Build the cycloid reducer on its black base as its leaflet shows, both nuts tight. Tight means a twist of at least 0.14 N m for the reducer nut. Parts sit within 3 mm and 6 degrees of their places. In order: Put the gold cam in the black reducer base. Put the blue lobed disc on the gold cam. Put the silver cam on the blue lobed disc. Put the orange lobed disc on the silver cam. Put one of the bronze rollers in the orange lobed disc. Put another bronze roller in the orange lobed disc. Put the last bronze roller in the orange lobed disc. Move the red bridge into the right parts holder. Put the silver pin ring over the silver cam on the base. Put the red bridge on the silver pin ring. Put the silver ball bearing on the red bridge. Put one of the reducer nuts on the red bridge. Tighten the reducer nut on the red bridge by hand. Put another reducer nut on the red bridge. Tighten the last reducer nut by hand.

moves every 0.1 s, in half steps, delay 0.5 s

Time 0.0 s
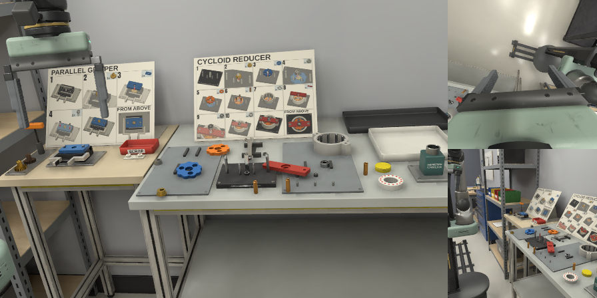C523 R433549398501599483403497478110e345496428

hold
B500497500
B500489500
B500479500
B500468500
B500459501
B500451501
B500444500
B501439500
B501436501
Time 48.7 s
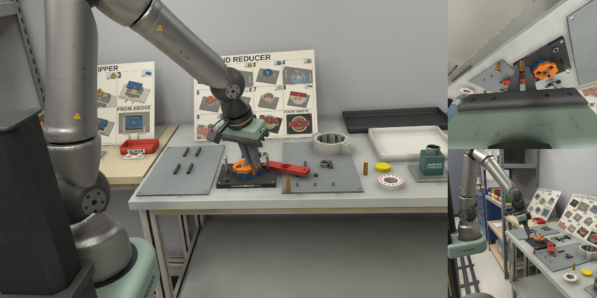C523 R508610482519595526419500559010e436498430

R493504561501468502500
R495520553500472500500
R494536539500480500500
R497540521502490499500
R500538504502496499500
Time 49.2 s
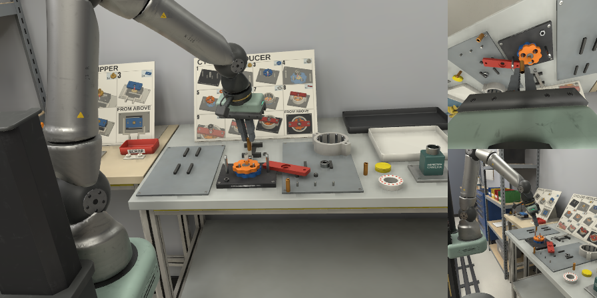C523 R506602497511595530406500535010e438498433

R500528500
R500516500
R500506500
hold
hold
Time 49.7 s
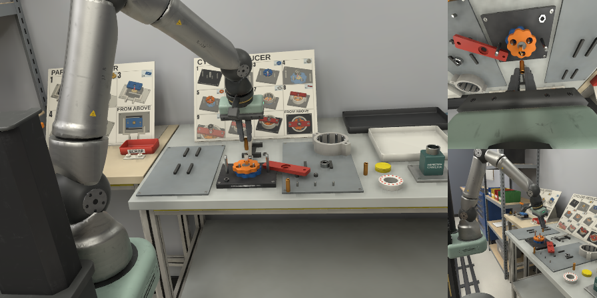C523 R504608510504595532401500514010e445502442

hold
R500506500
R499514498
R499516498
R500514500
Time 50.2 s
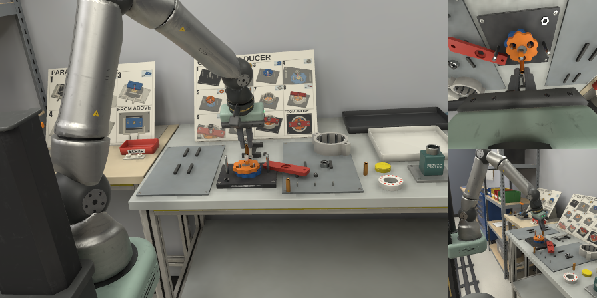C523 R504612510504595532401500513010e447503444

R500512500
R500510500
hold
hold
hold
R500508500
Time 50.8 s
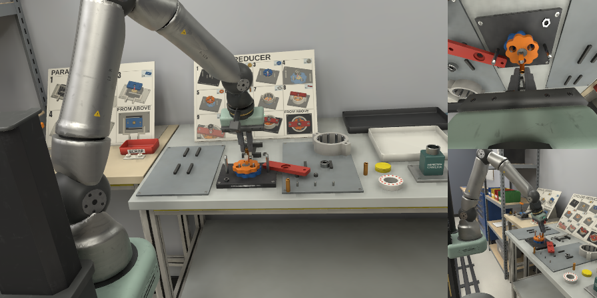C523 R504615510504595532401500513010e448503445

R500516500
R500520500
R500520500
R500516500
R500512500
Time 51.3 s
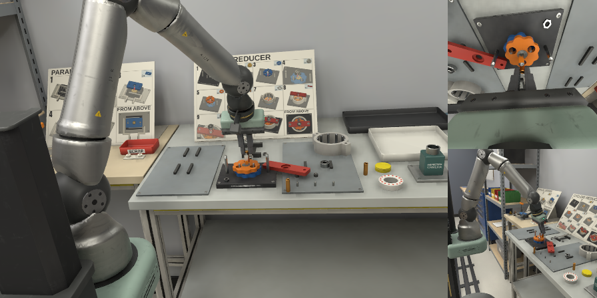C523 R504617510504595532401500513010e448504445

hold
hold
R500502500499500503511
hold
R500500500500500500500
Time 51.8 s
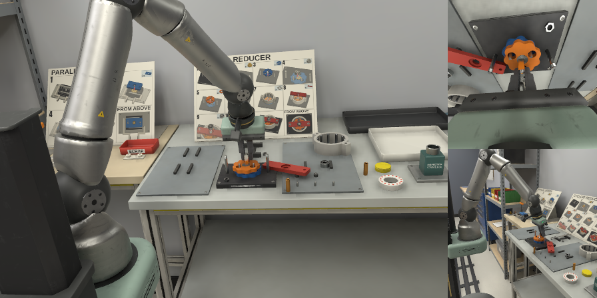C523 R504622510504595532401500513010e451505447

hold
hold
hold
R500464500
R504432495500502500503
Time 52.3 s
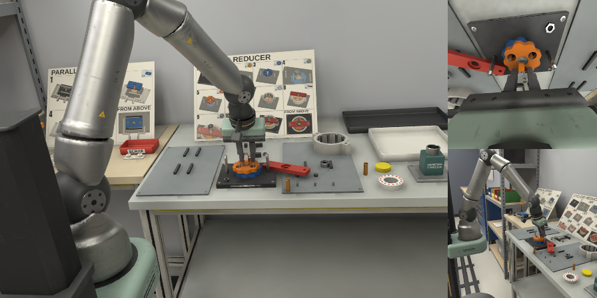C523 R504622510503595532401499513021e452506448

R519428474500512500500
R536444452500522500500
R549470434500530500500
R556494423500534500503
R561506420500536500500
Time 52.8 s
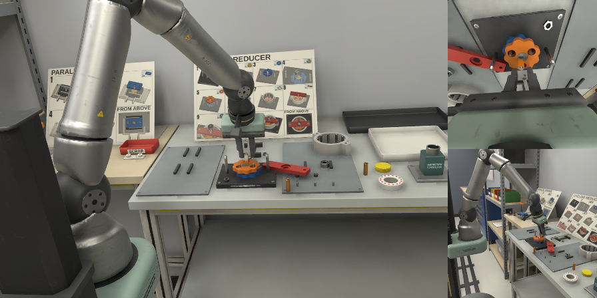C523 R504617510504595532401499514021e450505446

R559506421499536498500
R555512426499534498500
R547522436500530500500
R530528458500520500500
R513528480499510498503
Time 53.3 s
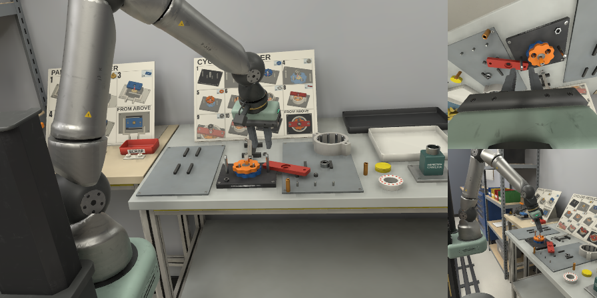C523 R516608493511595531408499538027e445501438

R505518492
R501506497500500500500
R500500500
hold
hold
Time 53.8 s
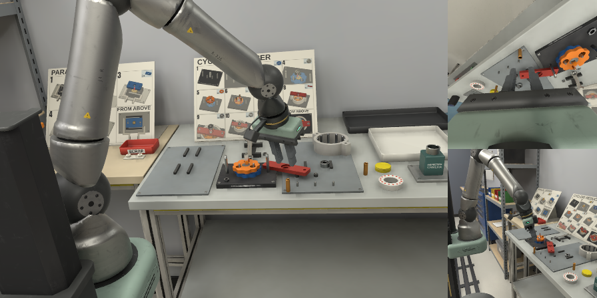C523 R528612477519594527420499560027e449502437

hold
R500518500
R501536502
R501540502
R498534501
R497524499
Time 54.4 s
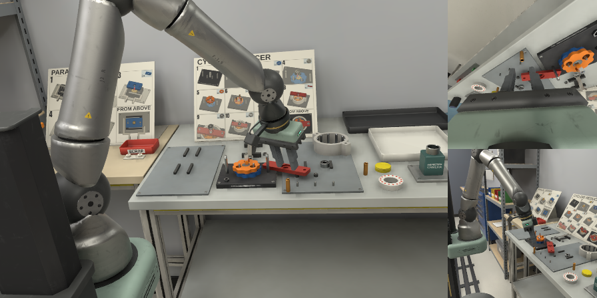C523 R528614476520594526421500561030e450502437

R499516498
hold
hold
hold
hold
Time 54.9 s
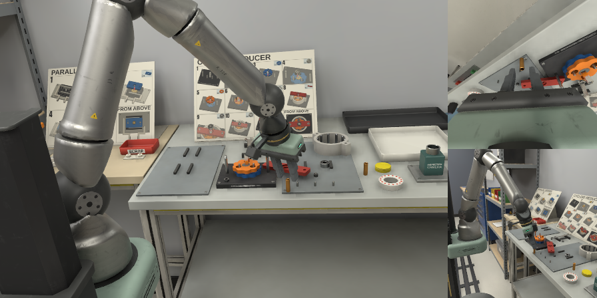C523 R528623477520594526421500561030e455504440

R501500502500500500471
hold
R500500500
hold
hold
hold
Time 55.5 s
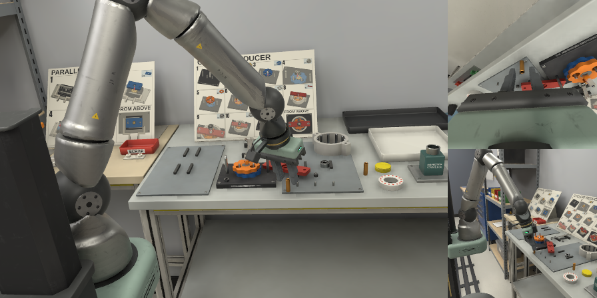C523 R528624476520594526421500561030e456505440

R500486500
R500470500
R500452500
R498440501
R489428509498502501500
R477424519500504500500
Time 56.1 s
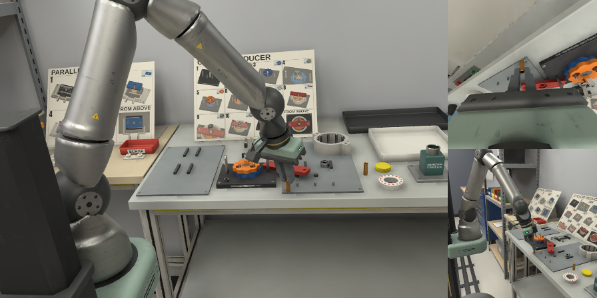C523 R528624477520594526421500561010e456505440

R457444536500508500500
R440470551500510500500
R431490559500510500500
R429496560501512502500
R429500560501512502500
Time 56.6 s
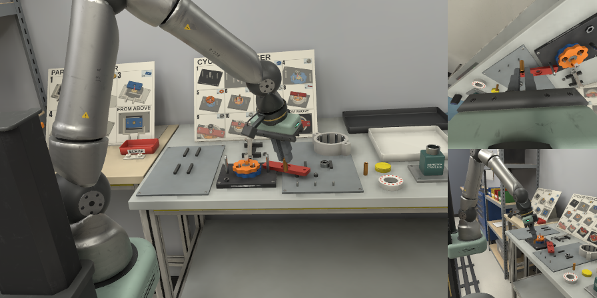C523 R527608478520595526421500562010e447501436

R433504558500512500500
R446520545500508500500
R462536530501506502500
R483540515
R495536503
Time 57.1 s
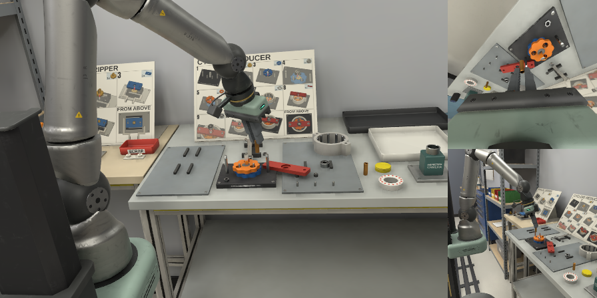C523 R509602493522595524428500570010e436498433

R500528500
R500516500
R500508500
hold
R500500500
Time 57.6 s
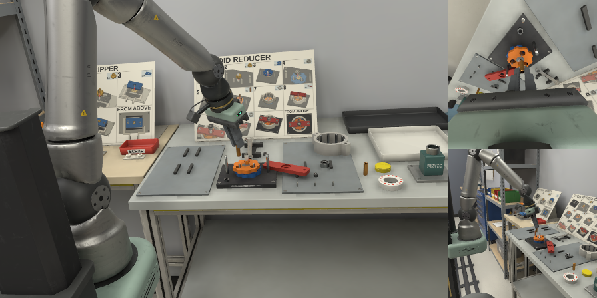C523 R499609502523595522433499574010e434498437

hold
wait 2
R500506500
R500514500501500502500
R500516500
R500514500
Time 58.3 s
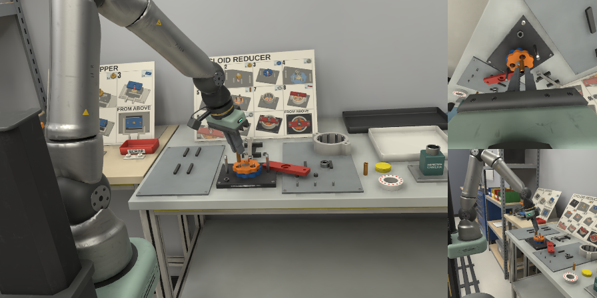C523 R499612502523595523432499574010e436499439

R500512500
R500510500
hold
hold
R500500500
hold
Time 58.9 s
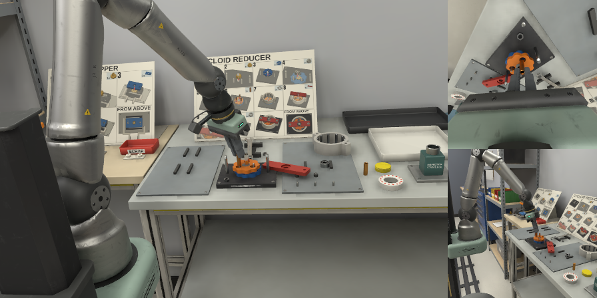C523 R499615502523595523433498574010e437500441

R500502500
R500508500
R500516500
R500518500
R500518500
R500516500
R500512500
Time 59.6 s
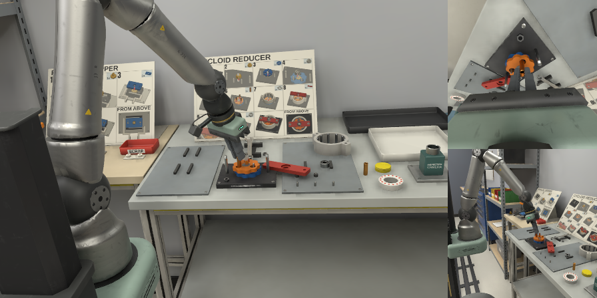C523 R499617502523595523432498574010e437500442

R500506500
hold
hold
R500502500502500499511
hold
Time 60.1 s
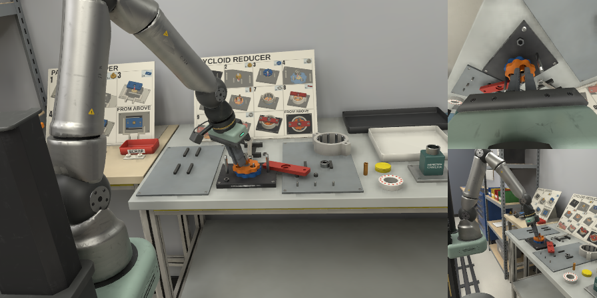C523 R499622502523595523432498574010e439501445

R500500500500500500500
hold
hold
hold
R500466500
R504432500
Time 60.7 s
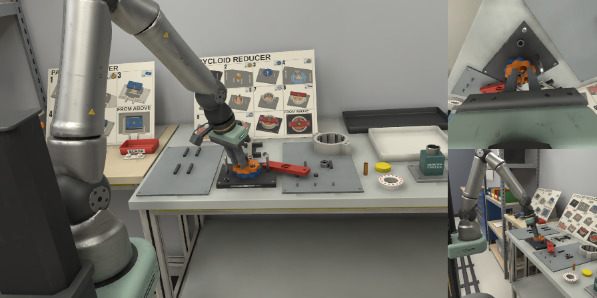C523 R499622502523594524433498574021e440501445

R527428495500498500500
R558444495500496500503
R582468492499496498500
R594492489501496497500
R601502489502494499500
R603502488502494499500
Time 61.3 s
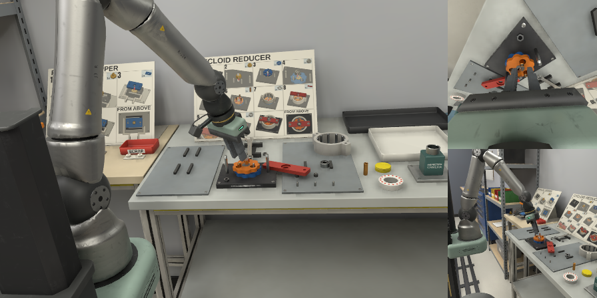C523 R499617502523594524432498574021e437500440

R601502489501494497500
R601502489501494497503
R600502490501494497500
R601502489501494497500
R601502489501494497500
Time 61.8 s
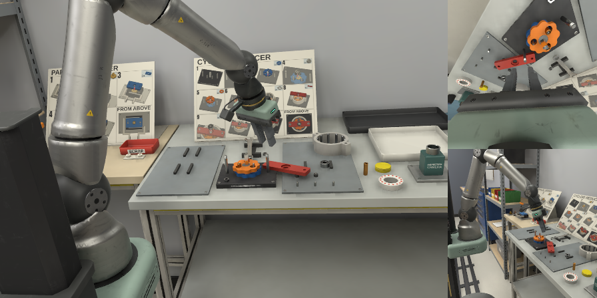C523 R521607499523594525429498571024e445502442

R601502489502494496500
R600504490503494498500
R597508489502494499500
R584520491501496497500
R564530493501496497503
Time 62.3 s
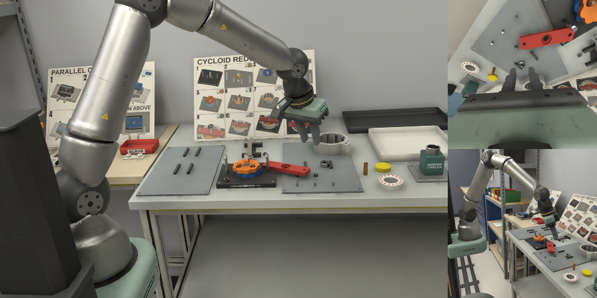C523 R550608496523594527425499566027e463510447

R540532496
R518528498
R503516501
hold
R500500500
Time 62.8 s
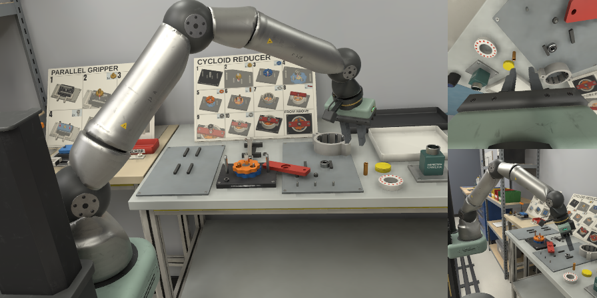C523 R574609493522593529422499562027e482524449

hold
R500502500
R498518501
R498534501
R500538500
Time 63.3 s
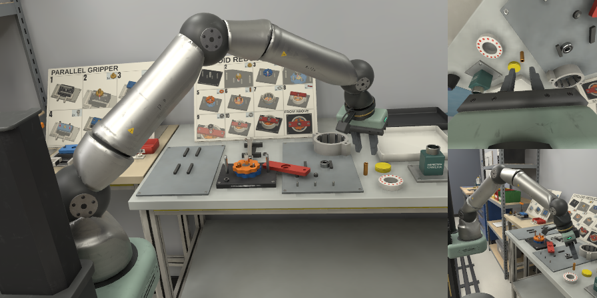C523 R582616492523593530421500561030e488529449

R500532500
R498524501
R500516500
hold
hold
hold
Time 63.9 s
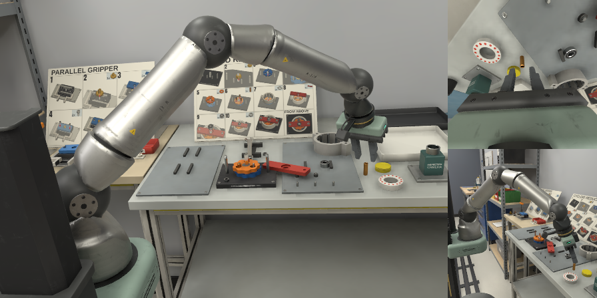C523 R582622492523593529421500561030e489531449

R500500500
R500500500500500500470
hold
hold
hold
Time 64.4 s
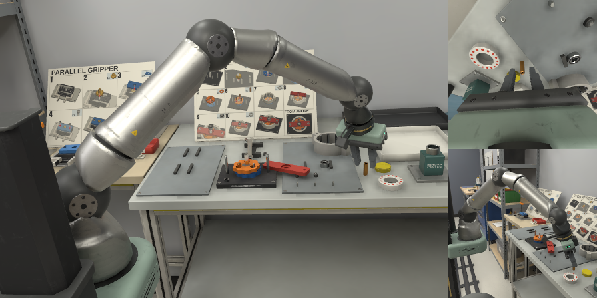C523 R581625492523593529421500561030e490533450

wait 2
R500486500
R500468500
R500446500
R497432502
R483420503500494500500
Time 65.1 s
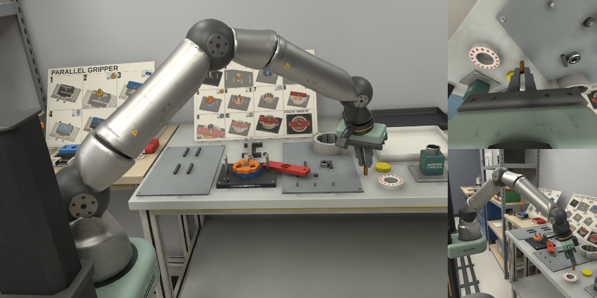C523 R581625492523593529421500561009e490533450

R464420503500488500500
R438444506500480500500
R416472509500472500500
R406490509501468502500
R404498508499466503500
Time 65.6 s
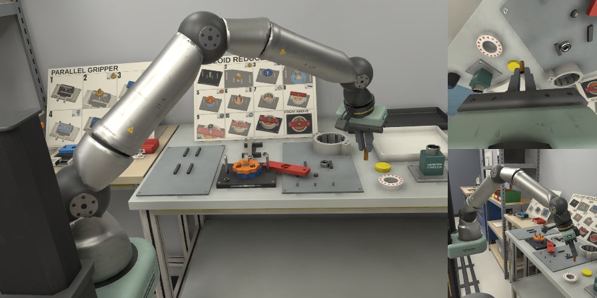C523 R581612493522593530420500560009e487529449

R405500510498466501500
R403500511498466501500
R402500509501466502500
R405500510501468502500
R405500510498468501500
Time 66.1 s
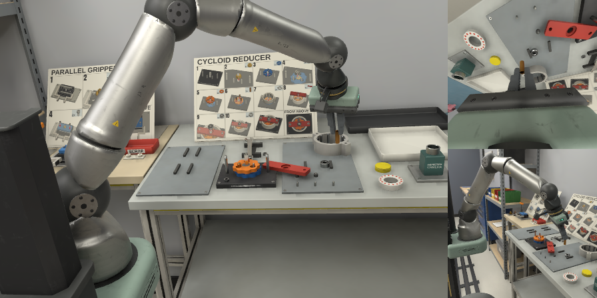C523 R560602494515593535408500540009e475516443

R404500508498466501500
R404498508501466502500
R408502508501468502500
R426520506498476501500
R449536506498482501500
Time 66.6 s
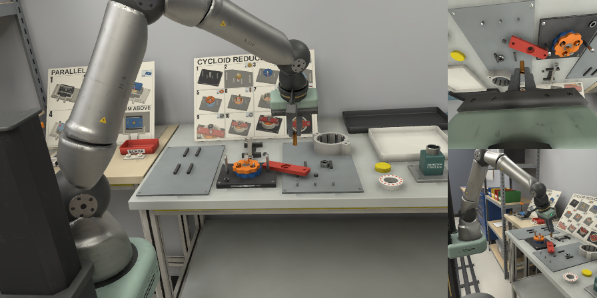C523 R534602497504593537400500509009e462507437

R476542503
R493538500
R499526498
R500516500
hold
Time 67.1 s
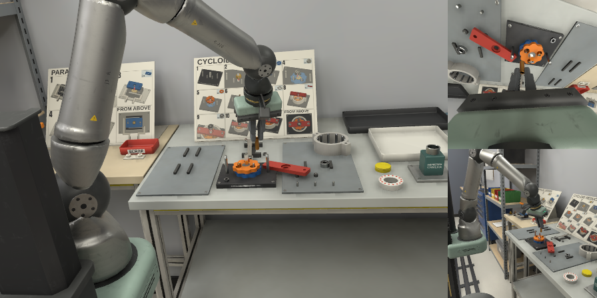C523 R510604500493593536402500481009e451502434

hold
hold
R500508500
R500514500
R500516500
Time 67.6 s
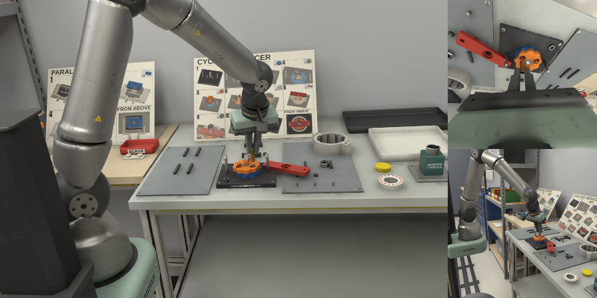C523 R508612500492593536402499479009e454503435

R500514500
R500512500
R502508499
R502504499
R500502500
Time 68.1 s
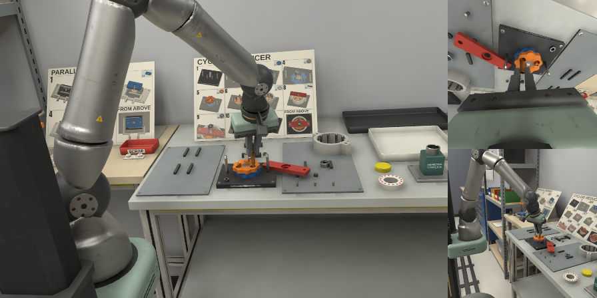C523 R508614500492593536402499479009e455504436

hold
hold
R500508500
R500516500
R500520500
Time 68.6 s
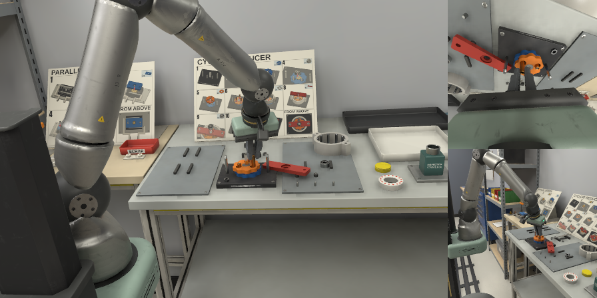C523 R508616500492593536402499479009e457504437

R500518500
R500516500
R500512500
R500506500
hold
hold
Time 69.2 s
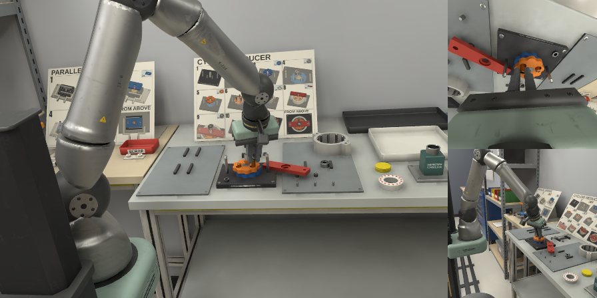C523 R508619500492593536402499479009e459505437

R500502500500500500511
hold
hold
hold
hold
hold
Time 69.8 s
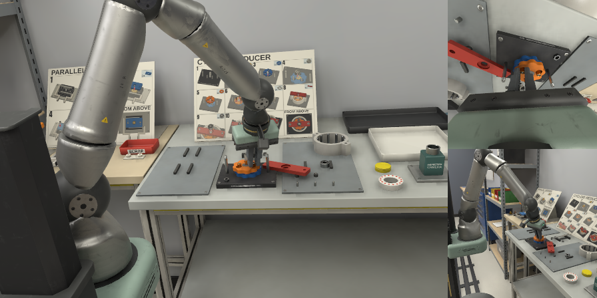C523 R508622500492593536402500479009e460506438

R500464500
R503432501499496498508
R512432500488486491500
R528450504476474484508
R538472505467466478500
R543492501462462477508
R544502506462462477500
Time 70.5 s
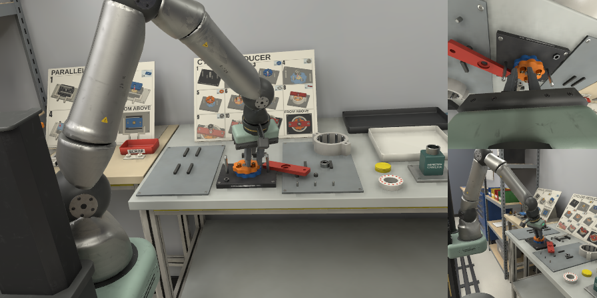C523 R508619500492593536402500479020e458505437

R545506505463460474505
R545504505463460474500
R546506507464462475506
R541522505467466478500
R531536504472472482500
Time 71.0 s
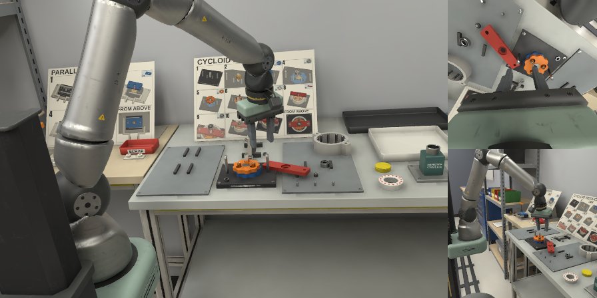C523 R515607500499599516410506458041e455505442

R517538504484484489500
R506532501
R499522498
R498516501
hold
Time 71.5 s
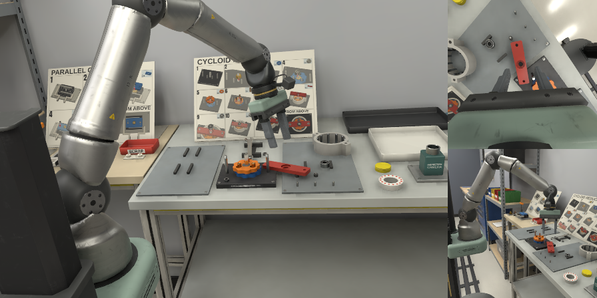C523 R528610502524596483435502424052e458511455

hold
hold
hold
R500518500
R497536499
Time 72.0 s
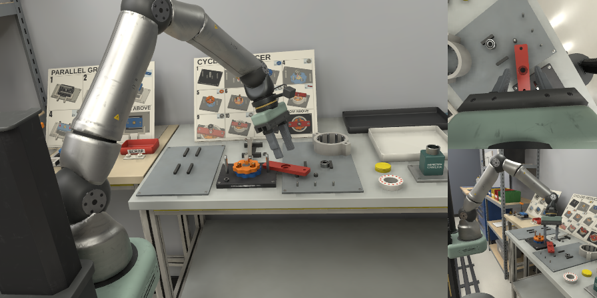C523 R530618502530593478441500420052e460515460

R498542501
R500536500
R502526499
R500516500
R500506500
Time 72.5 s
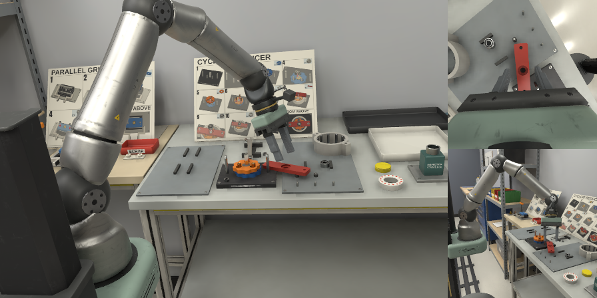C523 R530620502530593478441500420052e461515460

hold
hold
R500500500500500500460
R500500500500500500460
R500500500500500500460
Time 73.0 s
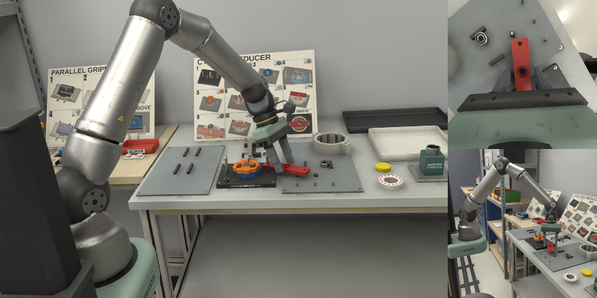C523 R530628502529593478441500420052e463518464

R500500500500500500490
R500500500500500500490
R500500500500500500490
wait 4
R500486500
R502474503
R508468524
R518470548501500502500
R524482570
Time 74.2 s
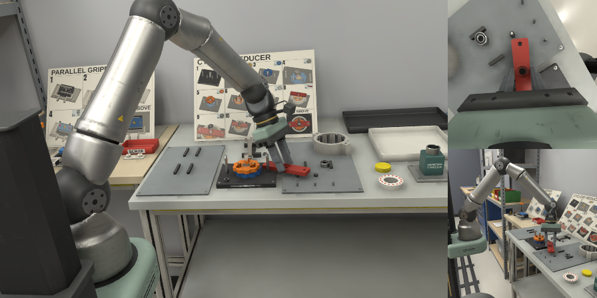C523 R530628502530593478441500420034e463518464

R529494581501500502500
R528506584502500503500
R526514573
R518528548
R508540524
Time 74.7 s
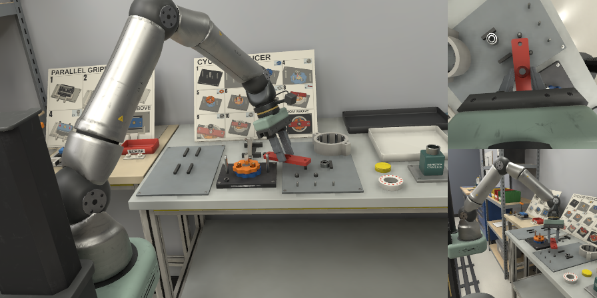C523 R532622507529593478441500420034e463519464

R504534507
R501522502
R499512498
R500508500
hold
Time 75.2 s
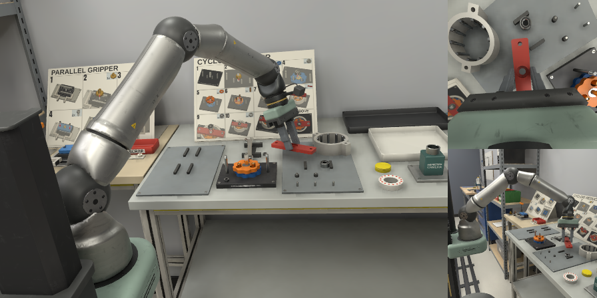C523 R539624527527594479440499420034e471533475

hold
R500502500500500500511
hold
hold
hold
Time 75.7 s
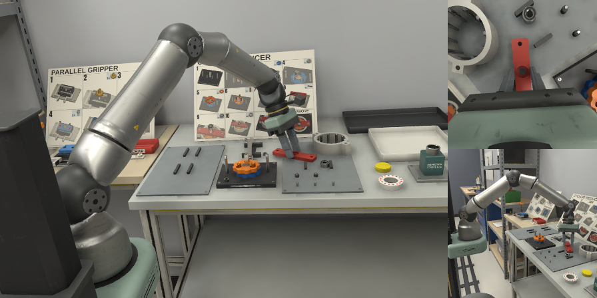C523 R540630528527594479440499420034e472536477

R500488500
R500472500
R500454500
R500446500503504501509
R508446502510524496500
